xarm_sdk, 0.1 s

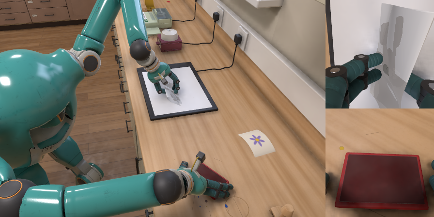R 681 106 18, 15 73 -67, 99 -13 7, 126, tips 0 -75 145, 12 74 147, -12 74 147. L 399 396 38, 35 40 -84, -54 -65 -54, 0, tips 0 13 145, 12 -4 146, -12 -5 146. Camera 796 -317 660, -40 63 -66, 85 53 1
right.set_servo_cartesian([680.8, 106.4, 18.3, 174.1, -48.0, 86.7])
right.set_gripper_position(850)
right.move_thumb(0.0, -75.3, 145.4)
right.move_index(11.5, 73.7, 146.7)
right.move_middle(-11.5, 73.7, 146.7)
left.set_servo_cartesian([399.4, 396.1, 37.8, -147.5, -0.5, -40.4])
left.set_gripper_position(2)
left.move_thumb(0.0, 12.9, 145.2)
left.move_index(11.5, -4.3, 146.5)
left.move_middle(-11.5, -4.7, 146.4)

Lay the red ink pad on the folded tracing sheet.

right.set_servo_cartesian([680.3, 106.1, 13.8, 174.0, -48.0, 86.7])
right.move_thumb(0.0, -74.9, 145.6)
right.move_index(11.5, 73.6, 146.8)
right.move_middle(-11.5, 73.6, 146.8)
left.set_servo_cartesian([396.8, 391.7, 33.4, -153.4, -0.5, -40.3])
left.set_gripper_position(0)
left.move_thumb(0.0, 12.1, 145.0)
left.move_index(11.5, -3.8, 146.3)
left.move_middle(-11.5, -4.1, 145.9)
